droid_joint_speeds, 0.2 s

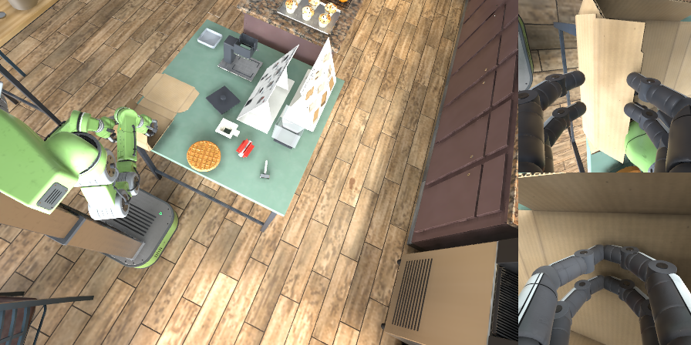R joints -33 -27 58 70 138 99 2, 463 -6 775, 38 1 -93, -93 -1 -38, 0, tips 18 -5 146, 18 4 145, -18 4 145, -18 -5 146. L joints -37 -34 28 129 120 126 -12, 344 76 859, 43 0 -90, 90 1 43, 41, tips 18 29 147, 18 -28 147, -18 -28 147, -18 30 147. Torso joints 676. Base. Camera -22 -723 2064, 38 7 -92, 43 -89 11

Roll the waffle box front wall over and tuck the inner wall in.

[0.00, 0.00, 0.00, 0.00, 0.00, 0.00, 0.00, 1.00, 0.000, 0.000, 0.000, 0.000, 0.000, 0.000, 0.000, 0.000, 0.000, 0.000, 0.000, 0.000, 0.02, 0.03, -0.03, -0.02, 0.04, -0.05, 0.01, 0.69, 0.000, -0.030, -0.010, 0.000, 0.002, -0.005, 0.000, 0.002, 0.003, 0.000, -0.010, 0.001, 0.000, 0.000, 0.000, 0.00]
